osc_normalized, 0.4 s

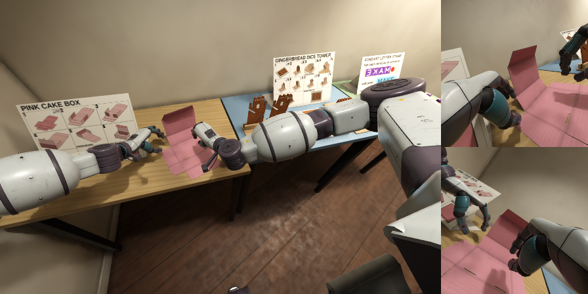R 666 -88 102, 58 15 -80, 77 22 60, 13, tips 21 41 153, 30 74 155, 6 75 154. L 722 96 62, 23 -42 -88, -88 29 -38, 49, tips 21 -40 153, 30 -104 155, 6 -115 155. Base. Camera 150 -23 641, 62 -20 -76, -31 -95 0

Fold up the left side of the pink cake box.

[0.233, -0.027, -0.034, -0.077, 0.278, 0.065, 0.91, 0.003, 0.031, -0.009, 0.000, -0.029, -0.010, 0.000, -0.008, -0.001, -0.073, 0.010, 0.017, 0.079, -0.210, -0.356, 0.41, 0.000, 0.000, 0.001, 0.000, 0.086, 0.000, 0.000, 0.086, 0.000, 0.000, 0.000, 0.000]
